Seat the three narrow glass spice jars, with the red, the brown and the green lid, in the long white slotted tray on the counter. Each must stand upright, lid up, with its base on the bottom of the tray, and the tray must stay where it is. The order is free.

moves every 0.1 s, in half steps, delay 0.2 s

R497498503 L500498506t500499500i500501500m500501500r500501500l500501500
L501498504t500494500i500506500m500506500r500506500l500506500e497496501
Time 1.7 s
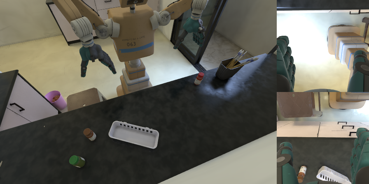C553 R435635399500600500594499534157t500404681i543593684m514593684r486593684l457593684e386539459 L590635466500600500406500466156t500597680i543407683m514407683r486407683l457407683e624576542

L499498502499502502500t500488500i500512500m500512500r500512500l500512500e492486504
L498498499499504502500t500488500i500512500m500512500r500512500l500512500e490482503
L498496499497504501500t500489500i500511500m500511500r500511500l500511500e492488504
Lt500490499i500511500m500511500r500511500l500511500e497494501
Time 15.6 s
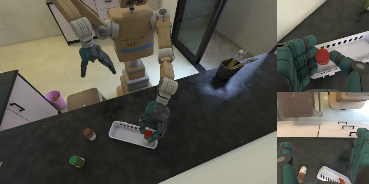C553 R434635399500600500594499534157t500404681i543593684m514593684r486593684l457593684e386539460 L510666309464571439414501551029t500529679i543474683m514474683r486474683l457474683e543634431

Rt500509500i500491500m500491500r500491500l500491500 L500494506t500496499i500502499m500502499r500502499l500502499
Rt500511500i500488500m500488500r500488500l500488500 Lt500501500i500499500m500499500r500499500l500499500
Rt500510500i500489500m500489500r500489500l500489500 Lt500501500i500499500m500499500r500499500l500499500
Rt500510499i500489500m500489500r500489500l500489500 Lt500502500i500498500m500498500r500498500l500498500
Rt500509499i500489500m500489500r500489500l500489500 Lt500502500i500497500m500497500r500497500l500498500
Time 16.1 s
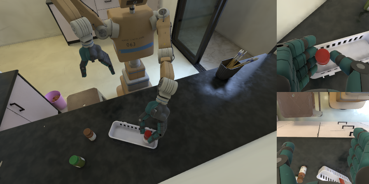C553 R434635399500600500594499534142t500414681i543581684m514581684r486581684l457581684e386539460 L510666309464571439414500551033t500531680i543472683m514472683r486472683l457472683e543634431

Rt500509499i500490499m500490499r500490499l500490499 Lt500507500i500493500m500493500r500492500l500493500
Rt500510499i500490499m500490499r500490499l500490499 L501492509t500513500i500490500m500490500r500487500l500490500
Rt500511500i500489500m500489500r500489500l500489500 L502480511t500510500i500491500m500491500r500489500l500491500
Rt500511500i500488500m500488500r500488500l500488500 L506464515r500494500
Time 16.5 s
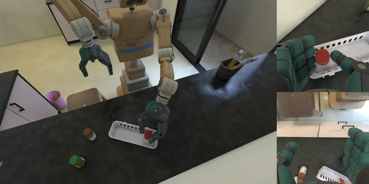C553 R434635399500600500594499534120t500424681i543569683m514569683r486569683l457569683e386539460 L510665309464571439414501551044t500536680i543466683m514466683r486466683l457466683e543634431

Rt500511500i500487500m500487500r500487500l500487500 L510442520
Rt500511500i500488500m500488500r500488500l500488500 L517426531
Rt500511500i500488500m500488500r500488500l500488500 L527424550
Rt500511500i500495500m500495500r500495500l500495500 L536430567
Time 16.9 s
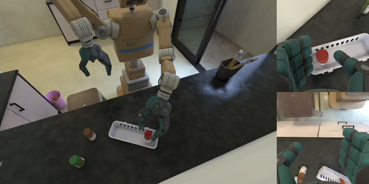C553 R434635399500600501594499534095t500435681i543555683m514555683r486555683l457555683e386539460 L512654312464570439414501551056t500542680i543461683m514461683r486461683l457461683e545635432

Rt500511500i500495500m500495500r500495500l500495500 L544446581502500501500
Rt500500499i500499500m500499500r500499500l500499500 L549462585
Rt500506500i500495500m500495500r500495500l500495500 L550476583
Rt500502500i500498500m500498500r500498500l500498500 L544482576
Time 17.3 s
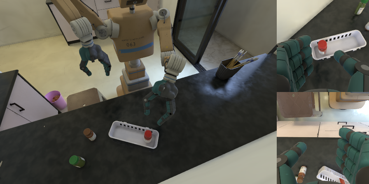C553 R434635399501600501594499534078t500445681i543549684m514549684r486549684l457549684e386539460 L521642328465570438413501550056t500543680i543460683m514460683r486460683l457460683e551645436

Rt500505500 L533488558
Rt500505500 L520492539
Rt500508499i500496499m500496499r500496499l500496499 L512496521
Rt500517498i500492499m500492499r500492499l500492499
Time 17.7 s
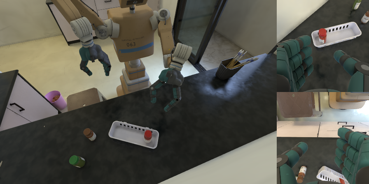C553 R434635399501600501594499534074t500447680i543546684m514546684r486546684l457546684e386539460 L528640341465570438413501550056t500543680i543460683m514460683r486460683l457460683e557652440

Rt500502500i500499500m500499500r500499500l500499500
Ri500503500m500503500r500503500l500503500 L501496504
hold
Ri500503500m500503500r500503500l500503500
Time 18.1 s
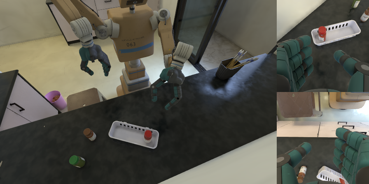C553 R434635399500600501594499534063t500455680i543543683m514543683r486543683l457543683e386539460 L529640342464571439414500550056t500543680i543460683m514460683r486460683l457460683e557652440

R498496506 L502496501
R499494508
R499494508 L500496500
Rt500499500 L501496503
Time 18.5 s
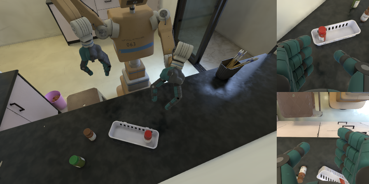C553 R434635399500600500594499534069t500452680i543546683m514546683r486546683l457546683e385539460 L529640341464571439414500551056t500543680i543460683m514460683r486460683l457460683e557652439

hold
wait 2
R499496504
R497494501498496499500
R499492497498492499500
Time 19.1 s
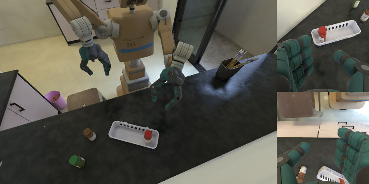C553 R434635399500600500594499534069t500451680i543546683m514546683r486546683l457546683e385539460 L529640341464571439414500551056t500543680i543460683m514460683r486460683l457460683e557651439

R498492493496488499500
R497490490494482498500
R494488487495478496500
R493486483493474496500
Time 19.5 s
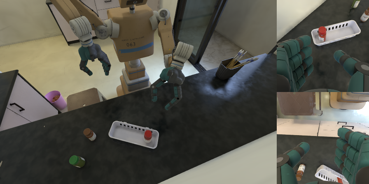C553 R434634397501600498591499541069t500451680i543546683m514546683r486546683l457546683e383541460 L529640341464571439414500551056t500543680i543460683m514460683r486460683l457460683e557652439

R493484478491470497500
R491482476490468499500
R490482473488464498500
R490482469486460497500
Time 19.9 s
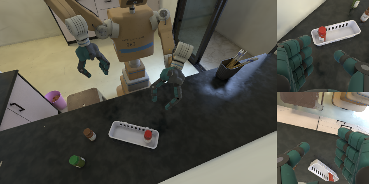C553 R433631392505600494580499560069t500451680i543546683m514546683r486546683l457546683e377545459 L528640341464571439414500551056t500543680i543460683m514460683r486460683l457460683e557652439

R486480468485458499500
R485480465485456501500
R483480463483454500500
R482480460480452502500
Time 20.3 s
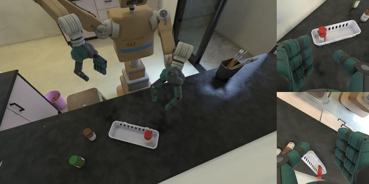C553 R430628384510598486558505582069t500451680i543546683m514546683r486546683l457546683e370552456 L528640341464571439414500551056t500543680i543460683m514460683r486460683l457460683e557652439

R480482459478450503500
R478484459477448505500
R478484459477448507500
R477486456476448509500
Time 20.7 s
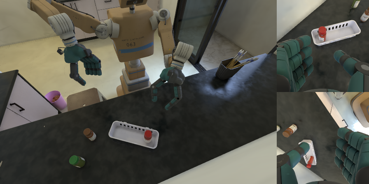C553 R427624373517596477522519596069t500451680i543546683m514546683r486546683l457546683e361565452 L529640341464571439414500551056t500543680i543460683m514460683r486460683l457460683e558652439

R477490456475448511500
R477492456475448511500
R476494458475448512500e484558473
R474498457474448514500e483570469
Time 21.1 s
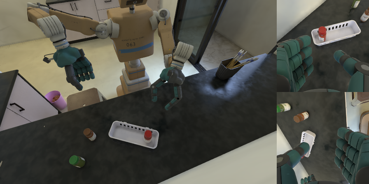C553 R423622361522592468482536591069t500451680i543546683m514546683r486546683l457546683e357575448 L529640341464571439414500551056t500543680i543460683m514460683r486460683l457460683e558652440

R476504458473450516500e488570466
R480508459473452516500
R484510461475452517500
R484512461475452519500
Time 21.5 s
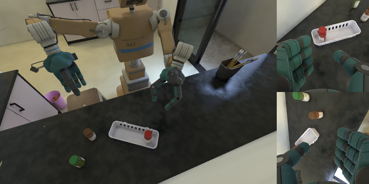C553 R418622350527588461444548568069t500451680i543546683m514546683r486546683l457546683e355587442 L528640341464571439414500551056t500543680i543460683m514460683r486460683l457460683e558652440

R489516458476454519500
R494520462476456519500
R498524463478458520500
R499524466480460521500
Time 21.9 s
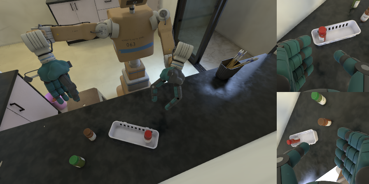C553 R415625339531584456419548533069t500451680i543546683m514546683r486546683l457546683e356601434 L529640341464571439414500550056t500543680i543460683m514460683r486460683l457460683e558652440

R505524466481460519500
R509526469481460519500
R512526470483462519500
R514528473485466518500
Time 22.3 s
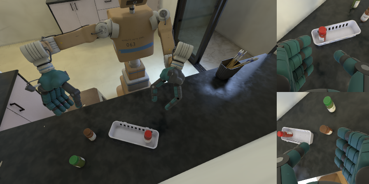C553 R415631330534582454407537498069t500451680i543546683m514546683r486546683l457546683e360614427 L529640341464571439414500550056t500543680i543460683m514460683r486460683l457460683e558652440

R515526475485468518500
R515526480486468516500
R519524483488470515500
R518522485488474515500
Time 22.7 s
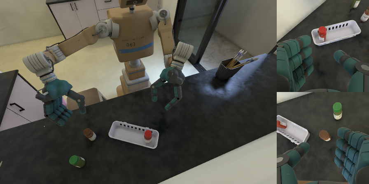C553 R418638323535581454408522469069t500451680i543546683m514546683r486546683l457546683e366624421 L529640341464571439414500550056t500543680i543460683m514460683r486460683l457460683e558652440

R518520485489476513500
R518518489492478512500
R517516493494480511500
R515512494495484509500
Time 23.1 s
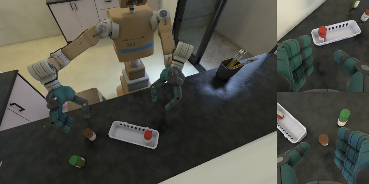C553 R422643319536581455414509449069t500451680i543546683m514546683r486546683l457546683e371630416 L529640341464571439414500550056t500543680i543460683m514460683r486460683l457460683e558652440

R513510494494486506500
R510506497496490505500
R506504500497494503500
R504500501497496503500
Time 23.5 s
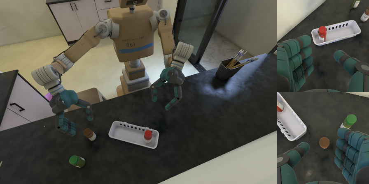C553 R425647317537582456421502438069t500451680i543546683m514546683r486546683l457546683e375633414 L529640341464571439414500551056t500543680i543460683m514460683r486460683l457460683e558652440

hold
hold
hold
hold
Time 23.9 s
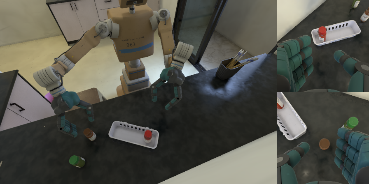C553 R426648316536582456423500436069t500451680i543546683m514546683r486546683l457546683e375634414 L529640341464571439414500551056t500543680i543460683m514460683r486460683l457460683e558652440

hold
R503494503
hold
R501496503
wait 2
R502506501t500501500
R501520496t500505499i500498500m500498500r500498500l500498500
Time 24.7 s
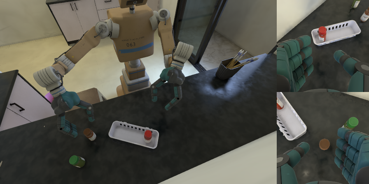C553 R426648316536582456423500437069t500451680i543546683m514546683r486546683l457546683e376634414 L529640341464571439414500551056t500543680i543460683m514460683r486460683l457460683e558652440

R503538492t500502500
R503548491500500500500t500505500i500495500m500495500r500495500l500495500
R504550493t500505500
R506544496t500507500i500493500m500493500r500493500l500493500
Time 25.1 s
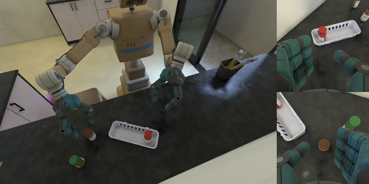C553 R426654314536582456423500436066t500453680i543545683m514545683r486545683l457545683e378638414 L529640341464571439414500551056t500543680i543460683m514460683r486460683l457460683e558652440

R507532498t500512500i500489500m500489500r500489500l500489500
R504522501t500512500i500488500m500488500r500488500l500488500
R501508503t500512500i500489500m500489500r500489500l500489500
Rt500512500i500489500m500489500r500489500l500489500
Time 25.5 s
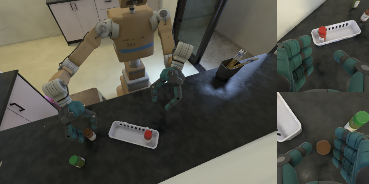C553 R427664312537582456423500436050t500461680i543536683m514536683r486536683l457536683e379643414 L529640341464571439414500551056t500543680i543460683m514460683r486460683l457460683e558652440

Rt500506499i500498500m500498500r500498500l500498500
Rt500513496i500496499m500496499r500496499l500496499
Rt500522491i500492497m500492497r500492497l500492497
Rt500525490i500490497m500489497r500489497l500490497
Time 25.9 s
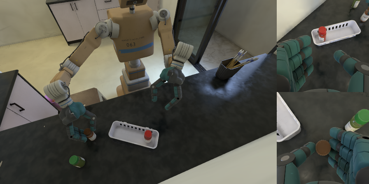C553 R427665312537582456423500436033t500469680i543528684m514528684r486528684l457528683e379644415 L529640341464571439414500551056t500543680i543460683m514460683r486460683l457460683e558652440

Rt500525490i500488496m500487496r500487496l500488496
Rt500523491
Ri500488497l500488497
Rm500487496r500487496
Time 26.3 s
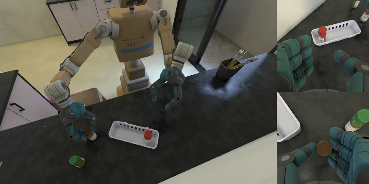C553 R427665312536582456423500436028t500473678i543527683m514527683r486527683l457527683e379644415 L529640341464571439414500551056t500543680i543460683m514460683r486460683l457460683e558652440

hold
hold
R501480503
R503460503
R509434503
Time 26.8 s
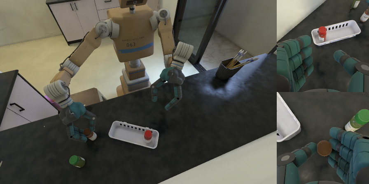C553 R428664312537582456423500436028t500473678i543527683m514527683r486527683l457527683e379643414 L529640341464571439414500551056t500543680i543460683m514460683r486460683l457460683e558652440

R522420503
R554426504
R583444503
R602466504
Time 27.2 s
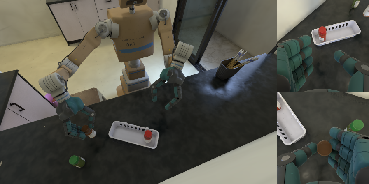C553 R433650312537582456423500437028t500473678i543527683m514527683r486527683l457527683e384638409 L529639341464571439414500550056t500543680i543460683m514460683r486460683l457460683e558652440

R609484504
R610492506
R610492506
R610494506
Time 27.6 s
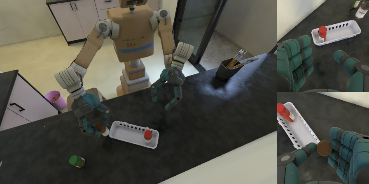C553 R456646312536582456423500437028t500473678i543527683m514527683r486527683l457527683e402642401 L529640341464571439414500551056t500543680i543460683m514460683r486460683l457460683e557652440

R608498505
R600502505
R587506505
R564508505
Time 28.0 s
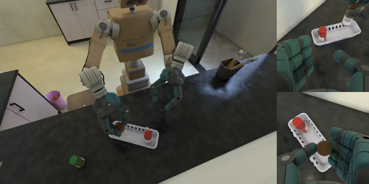C553 R479647313536582456423500437028t500473678i543527683m514527683r486527683l457527683e423646397 L529640341464571439414500550056t500543680i543460683m514460683r486460683l457460683e557652440

R540508505
R518502504t500522493m500487496r500487496
R505498504
hold
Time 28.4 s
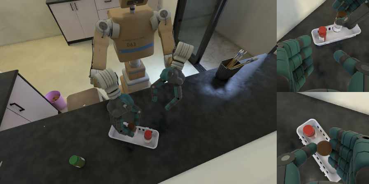C553 R489649313536582456423500437028t500473678i543527683m514527683r486527683l457527683e432647397 L529640341464571439414500551056t500543680i543460683m514460683r486460683l457460683e557652439

hold
R503504503
R504514501
R506526502
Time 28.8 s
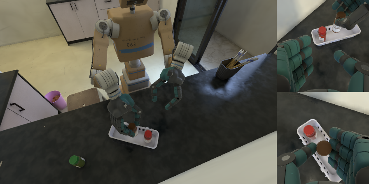C553 R489650313537582456423500437028t500472679i543526683m514526683r486526683l457526683e432648397 L529639341464571439414500551056t500543680i543460683m514460683r486460683l457460683e557652439

R506532502
R503538503
R503538503
R501534504
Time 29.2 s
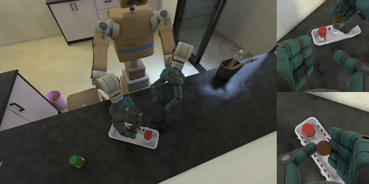C553 R490657312537582456423500437028t500472679i543526683m514526683r486526683l457526683e432653399 L529640341464571439414500551056t500543680i543460683m514460683r486460683l457460683e557652439

R501526504
R501516504
R501508504
hold
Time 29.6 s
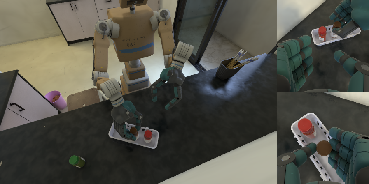C553 R490664312537582456423500437028t500472679i543526683m514526683r486526683l457526683e432657402 L529640341464571439414500551056t500543680i543460683m514460683r486460683l457460683e557652439

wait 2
R501500503t500512496i500495498m500494498r500494498l500495498
Rt500501500i500501500m500501500r500501500l500501500
R501498503t500499500
Rt500498500i500501500m500501500r500501500l500501500
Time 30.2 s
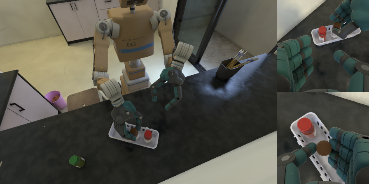C553 R490664312537582455423500437029t500472679i543527683m514527683r486527683l457527683e432657402 L529640341464571439414500551056t500543680i543460683m514460683r486460683l457460683e557652439

Rt500498500i500502500m500502500r500502500l500502500
Rt500498500i500503500m500503500r500503500l500503500
Rt500491500i500508500m500510500r500510500l500508500
Rt500486500i500510500m500511500r500511500l500510500
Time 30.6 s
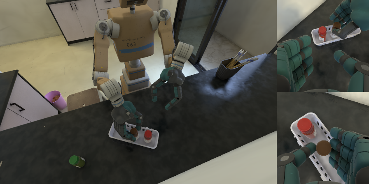C553 R490665312537582456423500437035t500469679i543529683m514529683r486529683l457529683e432657402 L529640341464571439414500551056t500543680i543460683m514460683r486460683l457460683e557652439

R501496504t500488501m500509500r500509500
Rt500493501
R501492504
R501482504
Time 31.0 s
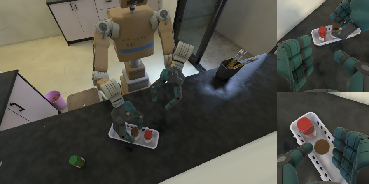C553 R490665312537582456423500437055t500458680i543539683m514539683r486539683l457539683e432657402 L529640341464571439414500551056t500543680i543460683m514460683r486460683l457460683e557652439

R498466506
R491446508
R483430507
R463426498500502500500
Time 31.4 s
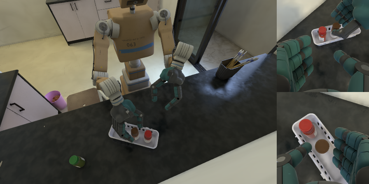C553 R489658313537582455423500437057t500457680i543540683m514540683r486540683l457540683e431654400 L529640341464571439414500551056t500543680i543460683m514460683r486460683l457460683e557652439

R441430486500506500500t500497500i500503500m500503500r500503500l500503500
R424452476500510500500t500493500i500507500m500507500r500507500l500507500
R414474468500514500500
R409490462500516500500
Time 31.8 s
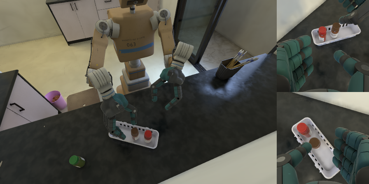C553 R477645310535582454420500440060t500456681i543542683m514542683r486542683l457542683e423644396 L529639341464571439414500551056t500543680i543460683m514460683r486460683l457460683e557652439

R409496462499516502500i500502500m500502500r500502500l500502500
R411498463499516502500
R411496463500516500500
R411496463500516500500
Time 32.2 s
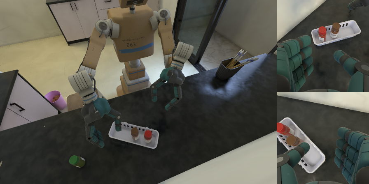C553 R457645301529582451414500450069t500451680i543546683m514546683r486546683l457546683e412639396 L529640341464571439414500551056t500543680i543460683m514460683r486460683l457460683e557652440

R409496462497516501500
R411498463497516501500
R413500464497516501500
R422504469497512501500
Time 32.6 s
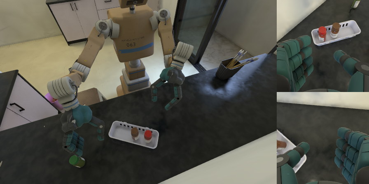C553 R437645291523582448408501460070t500451680i543546683m514546683r486546683l457546683e405632396 L529640341464571439414500551056t500543680i543460683m514460683r486460683l457460683e557652440

R434508475499508502500
R453508484
R472508490
R488504498
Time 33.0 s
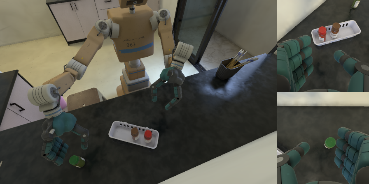C553 R422647284520582447406501466070t500451680i543546683m514546683r486546683l457546683e403627396 L529640341464571439414500550056t500543680i543460683m514460683r486460683l457460683e557652440

R499496504497502501500
R502494505
hold
R501498503t500502500i500498500m500498500r500498500l500498500
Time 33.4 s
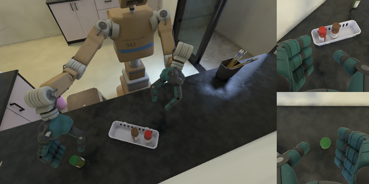C553 R420648284519582446406500466070t500451680i543546683m514546683r486546683l457546683e402627396 L529640341464571439414500551056t500543680i543460683m514460683r486460683l457460683e557652440

R499508497t500504499
R498518493t500502500
R499534489t500502500
R500544487t500509499i500496500m500496500r500496500l500496500
